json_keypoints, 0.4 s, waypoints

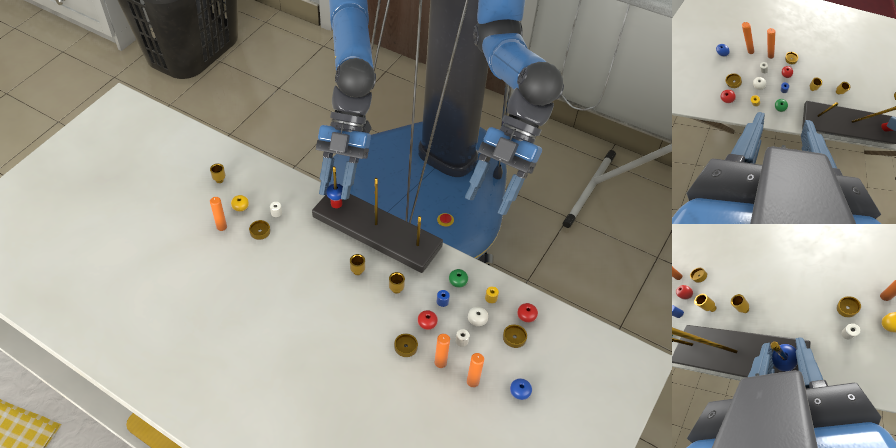R 564 184 71, 64 30 -71, 42 -91 0, 34. L 453 459 149, 70 9 -71, 13 -99 0, 54. Camera 1276 888 1217, -44 -44 -78, -67 74 -4
{"right": {"points": [487.4, 148.8, 155.6, 553.1, 208.8, 70.7, 575.8, 160.0, 70.9]}, "left": {"points": [368.9, 448.5, 233.5, 458.1, 422.6, 148.9, 448.5, 496.3, 148.9]}}

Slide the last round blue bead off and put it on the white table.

{"right": {"points": [486.4, 145.2, 255.9, 552.7, 203.8, 171.0, 574.1, 157.7, 171.1]}, "left": {"points": [369.0, 448.2, 233.6, 458.1, 422.5, 149.0, 448.4, 496.2, 149.0]}}
